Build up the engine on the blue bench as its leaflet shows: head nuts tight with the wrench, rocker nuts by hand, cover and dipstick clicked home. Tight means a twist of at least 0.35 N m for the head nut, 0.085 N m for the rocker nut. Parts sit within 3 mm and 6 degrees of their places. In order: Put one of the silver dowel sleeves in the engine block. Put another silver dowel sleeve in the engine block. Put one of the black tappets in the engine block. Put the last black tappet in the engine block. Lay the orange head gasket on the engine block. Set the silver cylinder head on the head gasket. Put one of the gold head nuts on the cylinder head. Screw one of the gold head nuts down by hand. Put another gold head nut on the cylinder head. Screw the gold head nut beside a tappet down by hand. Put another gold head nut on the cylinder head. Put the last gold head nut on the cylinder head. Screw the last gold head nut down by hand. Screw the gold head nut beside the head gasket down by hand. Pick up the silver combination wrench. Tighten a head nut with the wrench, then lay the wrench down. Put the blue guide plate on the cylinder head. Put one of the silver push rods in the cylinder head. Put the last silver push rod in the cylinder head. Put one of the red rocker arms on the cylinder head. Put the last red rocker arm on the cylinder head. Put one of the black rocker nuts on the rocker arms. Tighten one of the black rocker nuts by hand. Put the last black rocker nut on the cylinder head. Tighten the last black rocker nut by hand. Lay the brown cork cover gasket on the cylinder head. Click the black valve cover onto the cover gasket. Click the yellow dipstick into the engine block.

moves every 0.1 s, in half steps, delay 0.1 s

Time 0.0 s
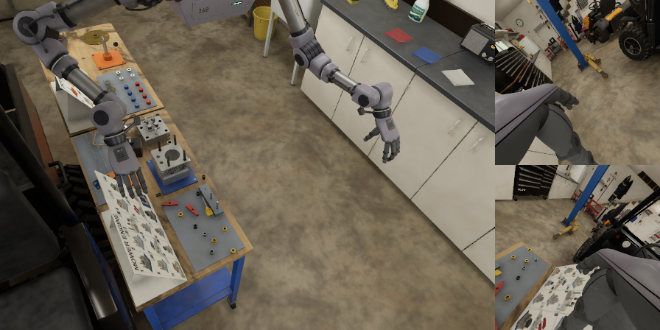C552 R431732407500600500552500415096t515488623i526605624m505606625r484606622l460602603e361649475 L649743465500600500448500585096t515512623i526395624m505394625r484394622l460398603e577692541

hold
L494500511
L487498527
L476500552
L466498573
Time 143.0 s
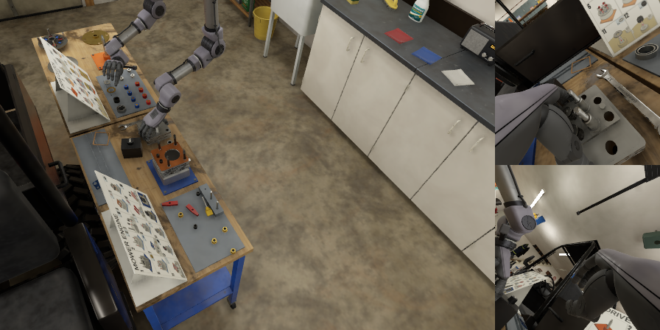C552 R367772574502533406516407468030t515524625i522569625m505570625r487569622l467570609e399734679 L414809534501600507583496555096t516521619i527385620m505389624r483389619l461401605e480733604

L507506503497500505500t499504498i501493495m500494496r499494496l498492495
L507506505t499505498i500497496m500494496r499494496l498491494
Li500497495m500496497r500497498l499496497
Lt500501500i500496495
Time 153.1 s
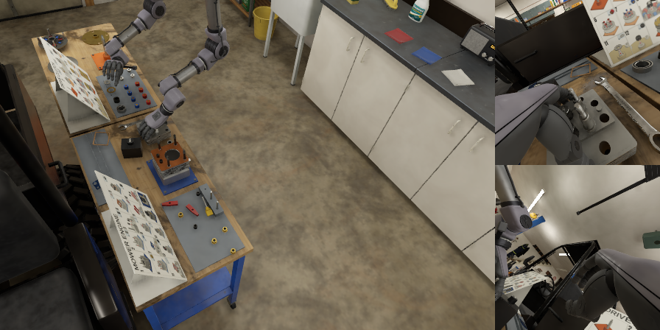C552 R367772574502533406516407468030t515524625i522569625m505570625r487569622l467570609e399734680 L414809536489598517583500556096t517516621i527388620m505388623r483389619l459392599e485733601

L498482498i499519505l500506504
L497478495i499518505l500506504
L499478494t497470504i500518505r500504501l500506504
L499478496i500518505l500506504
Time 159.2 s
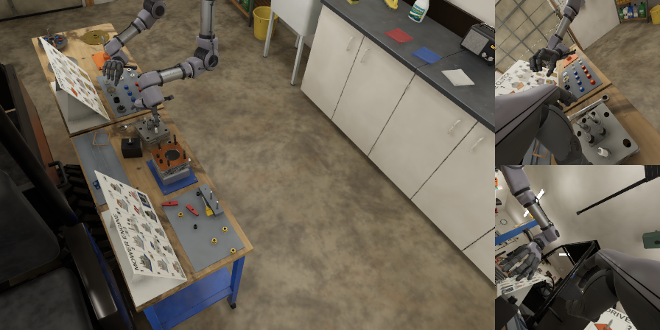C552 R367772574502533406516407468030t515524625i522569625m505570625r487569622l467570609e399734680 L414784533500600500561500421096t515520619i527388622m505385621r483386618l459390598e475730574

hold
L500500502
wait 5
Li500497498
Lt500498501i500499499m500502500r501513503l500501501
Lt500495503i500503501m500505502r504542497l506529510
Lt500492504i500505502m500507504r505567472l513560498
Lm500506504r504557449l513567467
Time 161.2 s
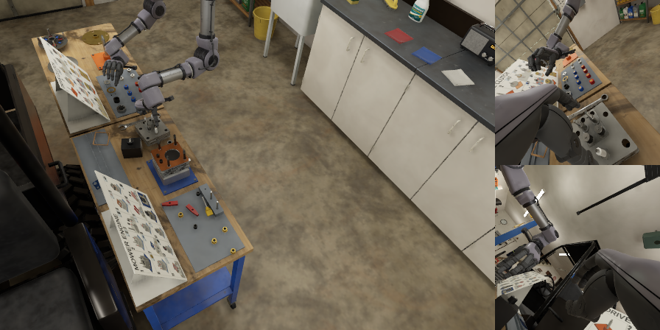C552 R367772574502533406516407468030t515524625i522569625m505570625r487569622l467570609e399734680 L414786533500600500561500421092t515508624i525404627m505398625r489460566l473463560e475730574

L502540500t500491502i501496499m500504500r500500499l500500499
L502540500t500498500i501494498m500502500
L500540502t500501500i500498499m500499500
L500540500t500495501i500499500m500503500r500500499
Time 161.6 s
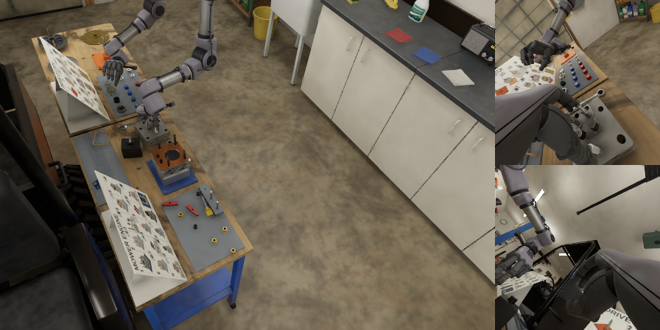C552 R367772574502533406516407468030t515524625i522569625m505570625r487569622l467570609e399734680 L414794533500600500562500421086t515503625i525402627m505401625r489460566l473463559e473730574

L500534500t500502500i500496499m500500499r500500501
L500522500t500496501i500496499m500503500r500499500
L502512500t500496500i500499500m500502500r500500498l500499498
Lt500493501i500502501r500500497l500500498
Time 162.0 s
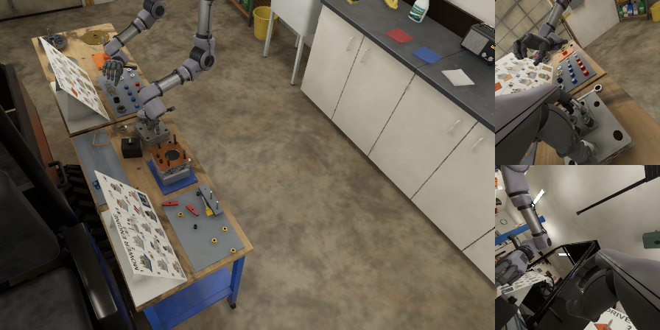C552 R367772574502533406516407468030t515524625i522569625m505570625r487569622l467570609e399734680 L414800533500600500562500421087t515503626i526398626m505402625r489460566l473463559e471730574

L502502500t500494500i500503501m500503500r500500497l500500497
Lt500508498i500499500m500497500r500500499l500500499
Lt500509498i500498499m500501500r500500503l500500503
Li500497499m500504500
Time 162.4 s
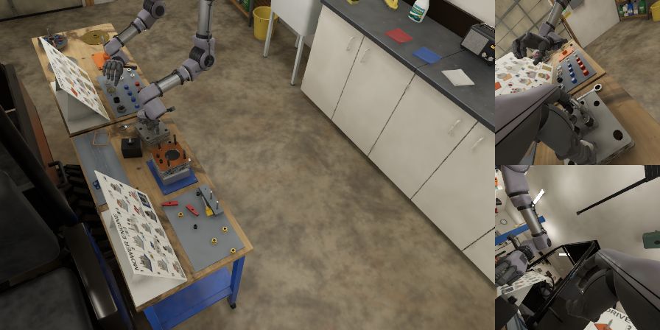C552 R367772574502533406516407468030t515524625i522569625m505570625r487569622l467570609e399734680 L414801533500600500562500421085t515501625i525399626m505403625r489460563l473462556e470730574

L504500501m500509500
Li500497499m500511500
Lt500499500i500498499m500506500
Lt500490502i500503501m500502500r500500499l500500499
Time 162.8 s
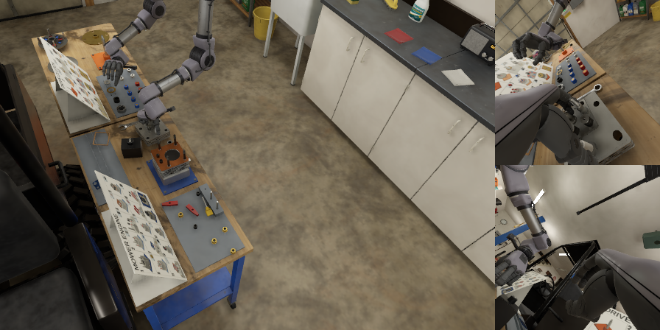C552 R367772574502533406516407468030t515524625i522569625m505570625r487569622l467570609e399734680 L414801533500600500562500421087t515506624i526398625m505411625r489460566l473463560e471730574

Lt500482502i500507502m500505499r500500497l500500497
Lt501478502i500508502m500507499
Lr500500497l500500497
Lt501484500i500507501m500509499r500500497l500500498
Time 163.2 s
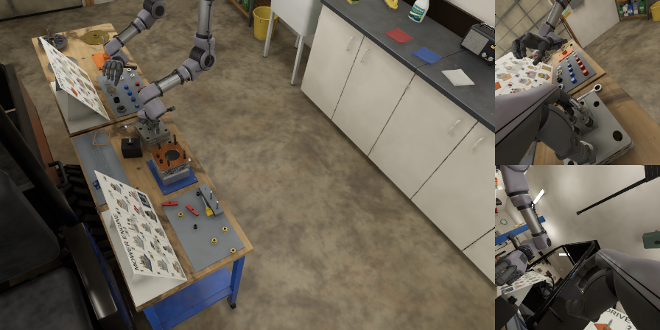C552 R367772574502533406516407468030t515524625i522569625m505570625r487569622l467570609e399734680 L414801533500600500562500421074t515496626i525403627m505412625r489460563l473463557e470730574

Li500505501l500500498
Li500503501r500500497l500500498
Lm500510499r500499497l500500498
hold
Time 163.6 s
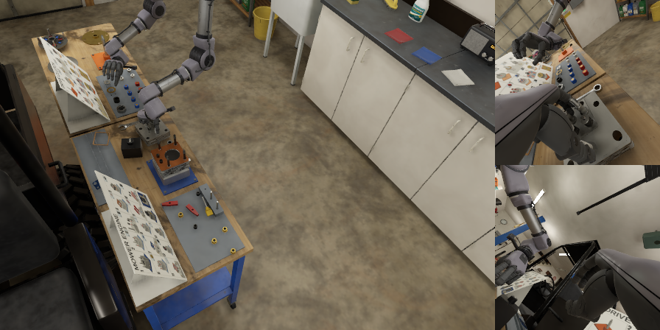C552 R367772574502533406516407468030t515524625i522569625m505570625r487569622l467570609e399734680 L414801533501600500562500421073t515496626i525404627m505412625r489460560l473463555e470730574

Lt500485500i500505501m500509499r500499498l500499498
hold
Li500504501r500499498l500499498
hold
hold
Lr500499499l500499499
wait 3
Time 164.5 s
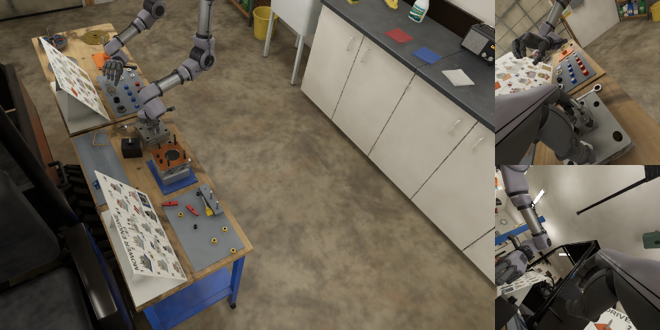C552 R367772574502533406516407468030t515524625i522569625m505570625r487569622l467570609e399734680 L414801533501600500562500421073t515496626i525403627m505412625r488457555l472460551e470730574

L502498500
L502494500
L502490498
L502486498
L499484496498500502500
L497486497
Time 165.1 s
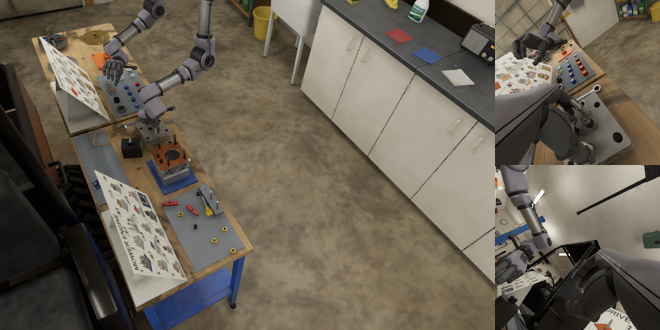C552 R367772574502533406516407468030t515524625i522569625m505570625r487569622l467570609e399734680 L415800533501600500562499421073t515496626i525404627m505412625r488457555l472460551e471730574

Li501502500l500499500
hold
L498494498
hold
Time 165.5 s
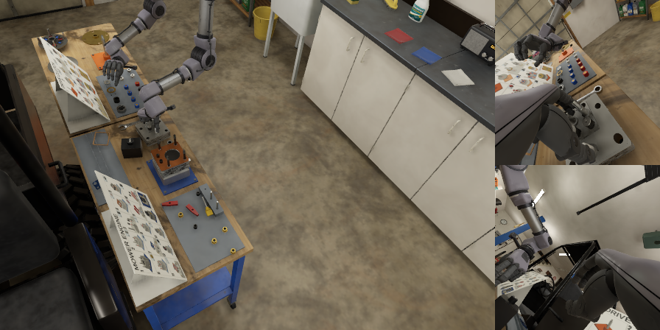C552 R367772574502533406516407468030t515524625i522569625m505570625r487569622l467570609e399734680 L415799533501600500562499421071t515496626i525406628m505413625r488457555l472460551e471730574

Lt501484500i501499500
hold
hold
Li501501500m500509499
hold
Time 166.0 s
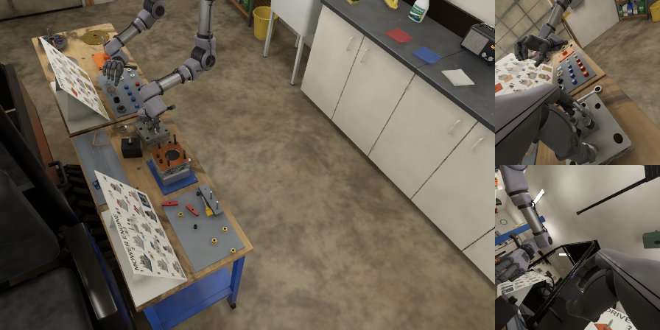C552 R367772574502533406516407468030t515524625i522569625m505570625r487569622l467570609e399734680 L415798533501600500562499421071t515495626i525405627m505413625r488457555l472460551e472730574

Lt500485499i501503500m500510499
Lt500485499i501503500
Lt499486499i501505500m500508499
Lt498486498i500510499m500506499
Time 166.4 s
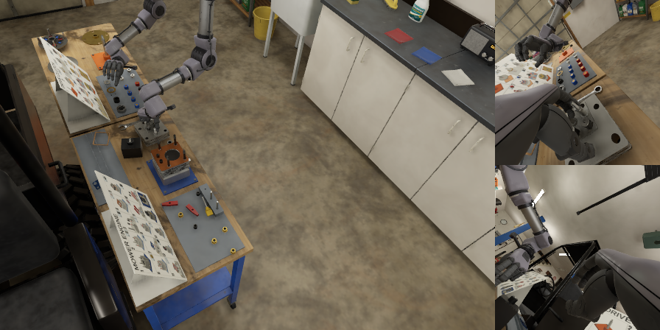C552 R367772574502533406516407468030t515524625i522569625m505570625r487569622l467570609e399734680 L415798533500600499562499421061t516489626i525406627m505420625r488457555l472460551e472730574

Lt499486497i499513499m500509499
Lt500488497i499514498m500511498
Lt500496499i499510499m500508500
Lt499516501i500505499m500487501r500502508l501502506
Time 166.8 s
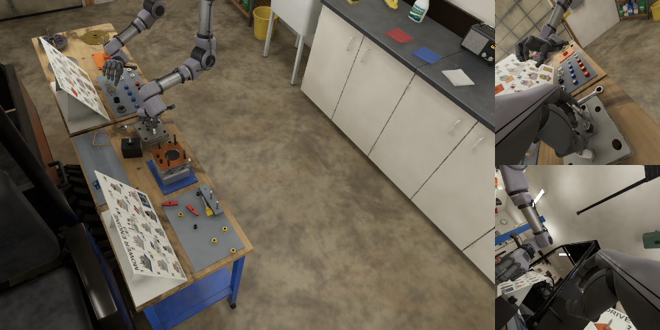C552 R367772574502533406516407468030t515524625i522569625m505570625r487569622l467570609e399734680 L414798533500600500562500421035t516472623i524415626m505429624r488457555l472460551e472730574

Lt499518502m500484502
Lm500482501
Li500504500m500490501r500501505l500501504
Lt499504500m500499500l500501503
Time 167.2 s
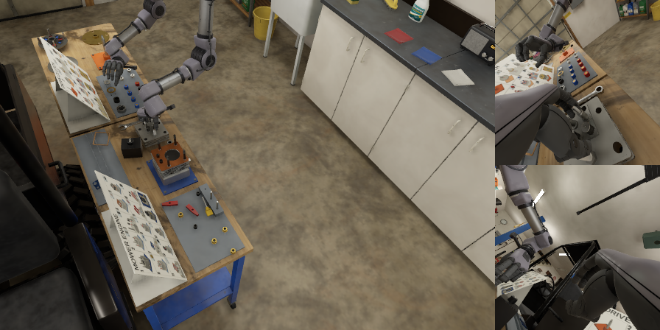C552 R367772574502533406516407468030t515524625i522569625m505570625r487569622l467570609e399734680 L414798533500600499562500421054t516485624i524416625m505416625r489459563l473462556e472730574

L504500499t499507500i500501500m500501500
L504498501t499512500i500497500m500498500r500500502
L504496501t499514499i501493500m500495500
L504496501i501493500m500495500
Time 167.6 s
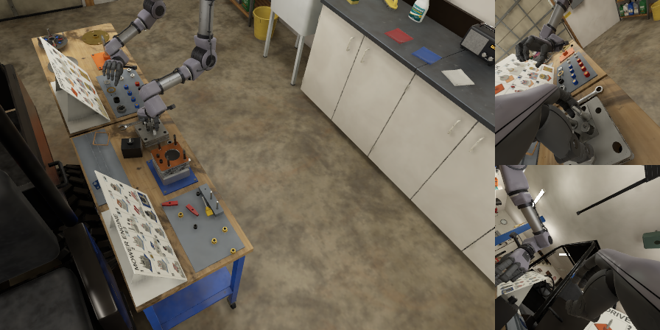C552 R367772574502533406516407468030t515524625i522569625m505570625r487569622l467570609e399734680 L414798533500600499562500421063t515492625i524415625m505413625r489460566l473463559e472731574

L502494502t500502500r500500499
L500490500t500497501i500499500
L500482500
L500474500
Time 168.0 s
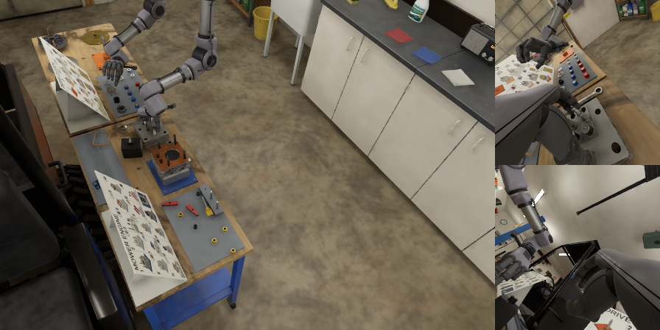C552 R367772574502533406516407468030t515524625i522569625m505570625r487569622l467570609e399734680 L415796533500600499562500421077t515500624i525408625m505409625r489460566l473463559e473731575

L500462500
L500456500500498500500
L498464500500488500500
L498476500502478500500
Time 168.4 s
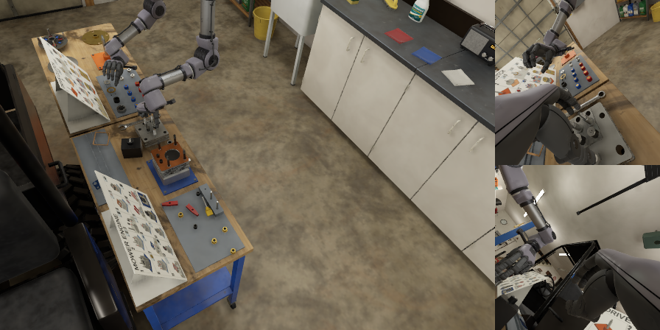C552 R367772574502533406516407468030t515524625i522569625m505570625r487569622l467570609e399734680 L415789533500600499562499422074t515498625i525409625m505409625r489460566l473463559e475731575

L498490500502470500500
L498498498500466500500
L498502500500466500500
L496500499500464500500
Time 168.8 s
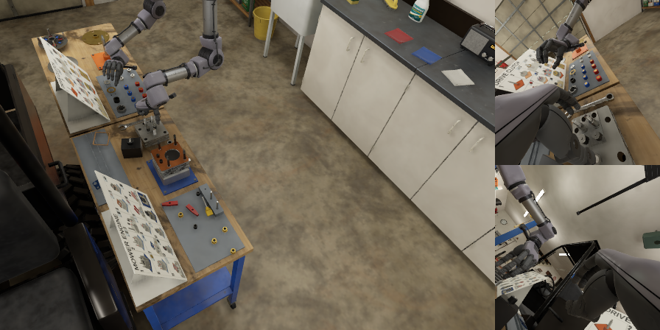C552 R367772574502533406516407468030t515524625i522569625m505570625r487569622l467570609e399734680 L415786533501600500576499435074t515498625i525409625m505409625r489460566l473463559e480731577

L496500499500464500500
L496500499500466502500
L498502500498466502500
L498502498498466500500
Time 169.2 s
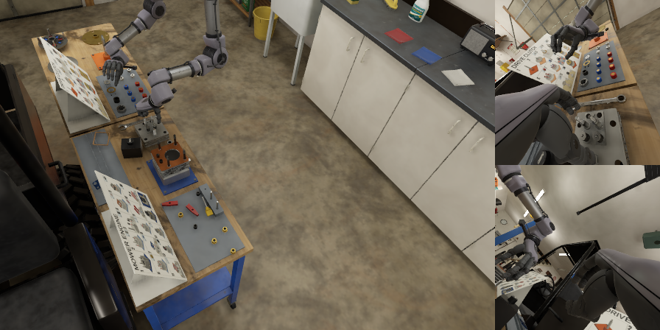C552 R367772574502533406516407468030t515524625i522569625m505570625r487569622l467570609e399734680 L414786533500600500590500456074t515498625i525409625m505409625r489460566l473463559e485731581

L496502501500466500500
L496500501500464500500
L498500500500464500500
L498502500500466500500
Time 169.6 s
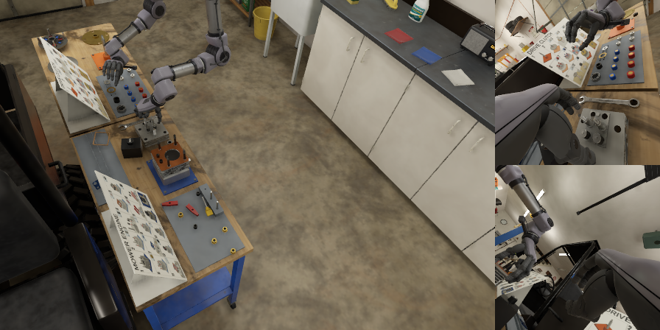C552 R367772574502533406516407468030t515524625i522569625m505570625r487569622l467570609e399734680 L413786532500600500598500480074t515498625i525409625m505409625r489460566l473463559e487732586

L496502499498466500500
L496500501498466500500
L497502503500468500500
L498502500500474500500
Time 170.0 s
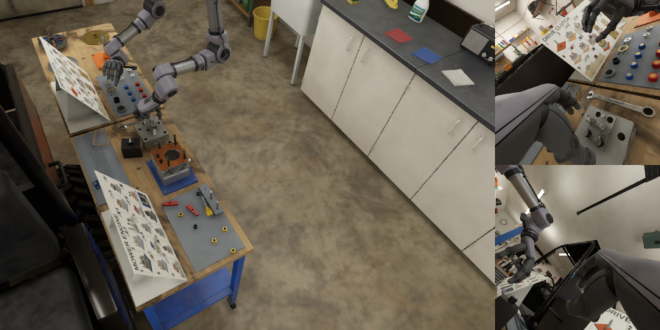C552 R367772574502533406516407468030t515524625i522569625m505570625r487569622l467570609e399734679 L412787532500600500600500505074t515498625i525409625m505409625r489460566l473463559e487732593

L498500498500482500500
L498498500500488500500
hold
L500500500
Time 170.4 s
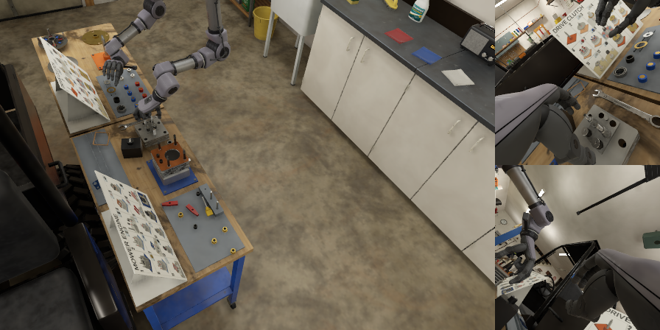C552 R367772574502533406516407468030t515524625i522569625m505570625r487569622l467570609e399734680 L412787533500600501598500520074t515498625i525409625m505409625r489460566l473463559e486733597

L500502500498498500500
hold
L500500500500500500500
hold
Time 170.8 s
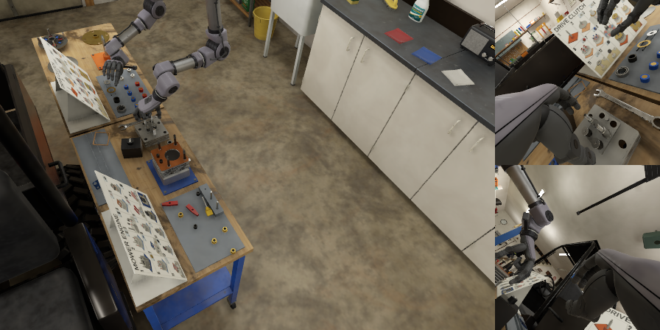C552 R367772574502533406516407468030t515524625i522569625m505570625r487569622l467570609e399734680 L412787533500600500598500521074t515498625i525409625m505409625r489460566l473463559e486733598

hold
L500508502i500502500m500502500
L500516502m500501500
L500526500t501490500i500506500m500506499r500500498l500500499
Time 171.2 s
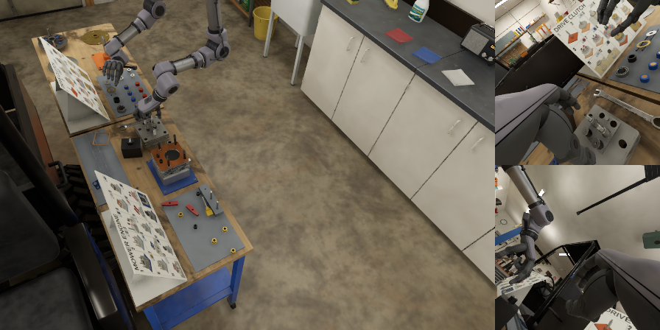C552 R367772574502533406516407468030t515524625i522569625m505570625r487569622l467570609e399734680 L412787532500600500598500521074t515498625i525409625m505409625r489460566l473463559e486733598

L500534500t500499500i500501500m500501500r500500501l500500501
L500538500t500497500i500502500m500503500r500500501l500499500
L500538500t500503499i500498500m500498500r500500501l500500501
L500536500
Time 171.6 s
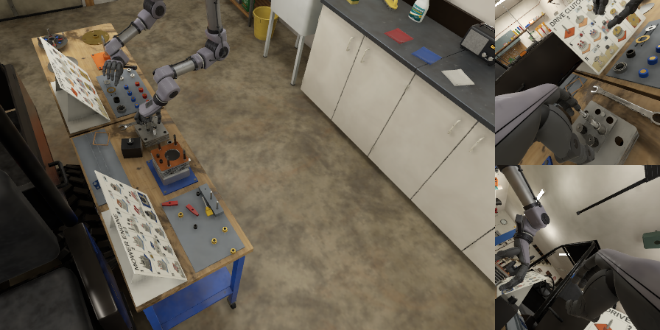C552 R367772574502533406516407468030t515524625i522569625m505570625r487569622l467570609e399734680 L412794533500600500598500521067t515494625i524412625m505412625r489460566l473462560e485733598

L500534500m500498500
L500526500t500501500
L500518500
hold
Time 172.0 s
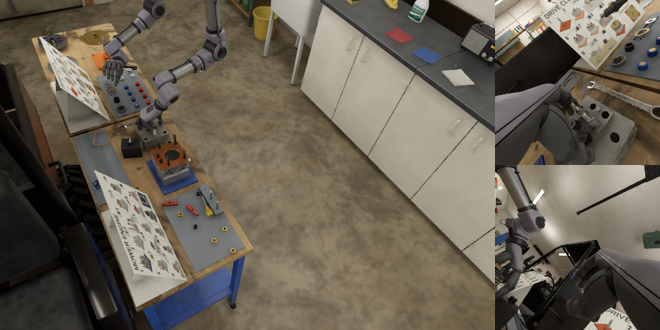C552 R367772574502533406516407468030t515524625i522569625m505570625r487569622l467570609e399734680 L412800532500600500598500521069t515495624i524411625m505411625r489460566l473463560e483733597

hold
hold
L500502502t500496500i500504500m500504500
Lt500492500i499507500m500507500
Lt500489500i499510500m500510500
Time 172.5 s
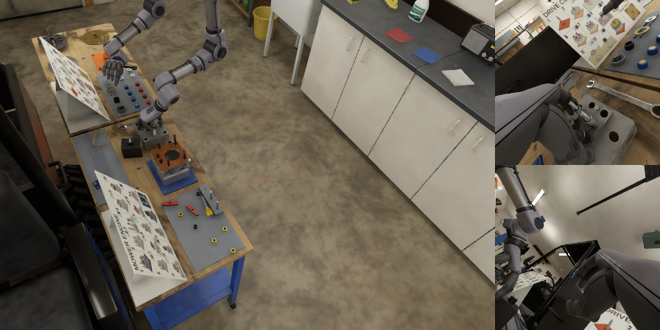C552 R367772574502533406516407468030t515524625i522569625m505570625r487569622l467570609e399734680 L412802533500600500598500521069t515495624i524412625m505411625r489460566l473463560e483733597

Lt500488500i499506500m500511500
Lt500489500i500499500m500511500
Lt500496500i500503500m500501500l500500499
Lt501496499i500506499m500498499r500500498l500500498
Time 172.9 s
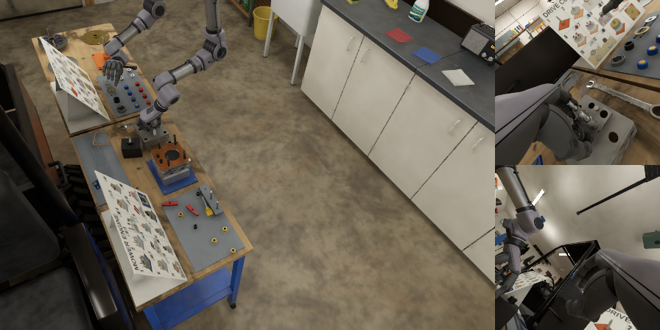C552 R367772574502533406516407468030t515524625i522569625m505570625r487569622l467570609e399734680 L412802533500600500598500521050t515485625i524416625m505424625r489460566l473463560e483733597

Lt501492499i499510500m500502499r500500497
Lt501491499r500500497l500500498
Lt500489499i499509500m500504500r500500497l500500498
Lt501487498i499510499m500504499r500499498
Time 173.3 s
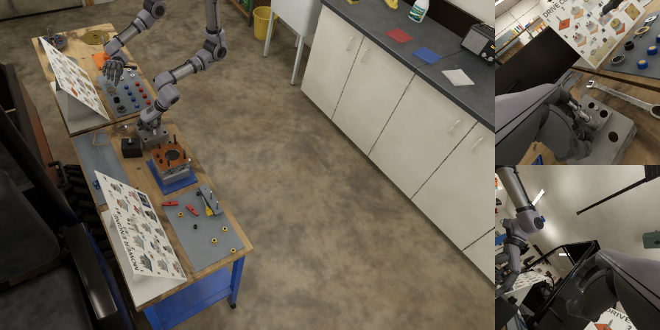C552 R367772574502533406516407468030t515524625i522569625m505570625r487569622l467570609e399734680 L412802533500600500598500521049t515485624i524418626m505424625r489460564l473463558e483733597

Lt501486498i499511499m500504499r500499498l500499498
Lt501485498m500505499
Lt501483498i499512499r500500499
hold
Lt501481497i499513499m500506499r500500499l500500499
hold
Lt501479496i499514498m500507498r500499498l500499498
hold
L500500500t501477495i499516498m500508497
L500498500t502476495
